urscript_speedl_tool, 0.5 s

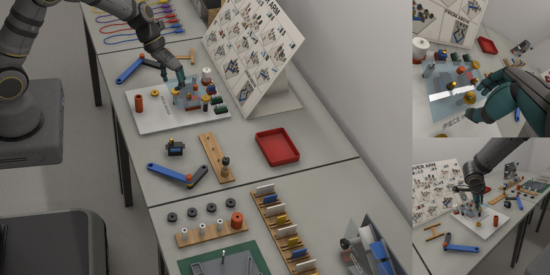R -62 1047 1274, 0 100 0, 79 0 -62, 37, tips 13 15 104, 18 64 105, 3 64 105. Camera 1134, 3 71 71, 100 -4 0

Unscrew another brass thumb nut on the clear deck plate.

speedl(in_tool([0.003, 0.012, 0.001, 0.00, 0.00, 0.36]), a=5)
rq_move(138)
set_thumb([0.000, 0.000, 0.000])
set_index([0.000, 0.000, 0.000])
set_middle([0.000, 0.000, 0.000])
